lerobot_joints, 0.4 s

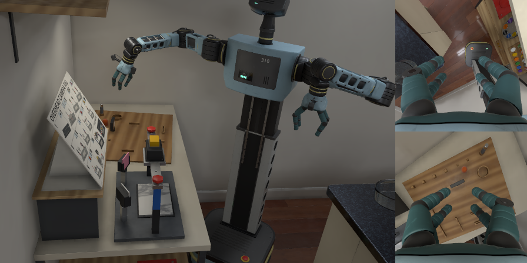R joints 96 131 -98 110 -112 79 -24, 195 -669 278, 3 -32 -95, -100 -9 0, 37, tips 18 -26 131, 19 27 131, -19 27 131, -19 -26 131. L joints 82 79 -61 126 -79 107 -41, 361 299 400, 0 0 -100, 0 -100 0, 60, tips 19 38 131, 19 -38 131, -19 -37 131, -19 38 131. Torso joints 833. Base. Camera 1647 449 978, -81 -37 -46, -45 89 9
{"right_j1.pos": 95.7, "right_j2.pos": 130.9, "right_j3.pos": -98.1, "right_j4.pos": 109.5, "right_j5.pos": -111.9, "right_j6.pos": 79.4, "right_j7.pos": -24.4, "right_grip.pos": 33, "right_thumb_x.pos": 18.4, "right_thumb_y.pos": -26.4, "right_thumb_z.pos": 131.2, "right_index_x.pos": 18.6, "right_index_y.pos": 26.5, "right_index_z.pos": 131.0, "right_middle_x.pos": -18.6, "right_middle_y.pos": 26.8, "right_middle_z.pos": 131.0, "right_ring_x.pos": -18.6, "right_ring_y.pos": -26.3, "right_ring_z.pos": 130.9, "left_j1.pos": 81.8, "left_j2.pos": 78.6, "left_j3.pos": -61.2, "left_j4.pos": 126.2, "left_j5.pos": -78.6, "left_j6.pos": 107.5, "left_j7.pos": -41.0, "left_grip.pos": 54, "left_thumb_x.pos": 18.6, "left_thumb_y.pos": 38.4, "left_thumb_z.pos": 130.8, "left_index_x.pos": 18.6, "left_index_y.pos": -38.0, "left_index_z.pos": 131.0, "left_middle_x.pos": -18.6, "left_middle_y.pos": -37.4, "left_middle_z.pos": 131.2, "left_ring_x.pos": -18.6, "left_ring_y.pos": 37.6, "left_ring_z.pos": 131.0, "t1.pos": 832.8, "forward.pos": 0.0, "left.pos": 0.0, "turn_left.pos": 0.0}

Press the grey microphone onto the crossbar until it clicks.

{"right_j1.pos": 95.0, "right_j2.pos": 132.1, "right_j3.pos": -98.2, "right_j4.pos": 107.4, "right_j5.pos": -112.1, "right_j6.pos": 76.6, "right_j7.pos": -28.6, "right_grip.pos": 32, "right_thumb_x.pos": 18.4, "right_thumb_y.pos": -27.1, "right_thumb_z.pos": 131.1, "right_index_x.pos": 18.6, "right_index_y.pos": 26.4, "right_index_z.pos": 131.0, "right_middle_x.pos": -18.6, "right_middle_y.pos": 27.2, "right_middle_z.pos": 131.3, "right_ring_x.pos": -18.6, "right_ring_y.pos": -26.7, "right_ring_z.pos": 130.9, "left_j1.pos": 81.8, "left_j2.pos": 78.6, "left_j3.pos": -61.2, "left_j4.pos": 126.2, "left_j5.pos": -78.7, "left_j6.pos": 107.5, "left_j7.pos": -41.0, "left_grip.pos": 54, "left_thumb_x.pos": 18.6, "left_thumb_y.pos": 38.7, "left_thumb_z.pos": 130.8, "left_index_x.pos": 18.6, "left_index_y.pos": -37.3, "left_index_z.pos": 130.5, "left_middle_x.pos": -18.6, "left_middle_y.pos": -37.7, "left_middle_z.pos": 131.2, "left_ring_x.pos": -18.6, "left_ring_y.pos": 38.0, "left_ring_z.pos": 131.0, "t1.pos": 832.8, "forward.pos": 0.2, "left.pos": 0.1, "turn_left.pos": 0.0}
